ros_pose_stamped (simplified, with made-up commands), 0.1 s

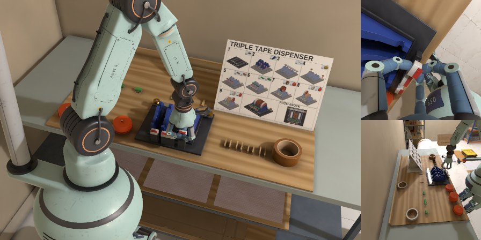R 251 -196 87, 0 0 -100, -100 -4 0, 11, tips 0 -27 132, 7 2 132, -6 1 132. Base. Camera -612 -445 1035, 69 21 -69, 32 -95 3
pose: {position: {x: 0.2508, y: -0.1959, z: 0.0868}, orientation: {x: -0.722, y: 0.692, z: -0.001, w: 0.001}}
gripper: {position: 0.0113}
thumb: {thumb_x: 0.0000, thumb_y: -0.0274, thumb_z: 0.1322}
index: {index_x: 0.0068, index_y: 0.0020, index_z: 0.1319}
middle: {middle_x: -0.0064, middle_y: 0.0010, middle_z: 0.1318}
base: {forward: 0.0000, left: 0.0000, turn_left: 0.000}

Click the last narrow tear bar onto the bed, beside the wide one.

pose: {position: {x: 0.2506, y: -0.1957, z: 0.0862}, orientation: {x: -0.722, y: 0.692, z: 0.000, w: 0.001}}
gripper: {position: 0.0002}
thumb: {thumb_x: 0.0000, thumb_y: -0.0251, thumb_z: 0.1313}
index: {index_x: -0.0016, index_y: -0.0008, index_z: 0.1260}
middle: {middle_x: 0.0026, middle_y: -0.0019, middle_z: 0.1250}
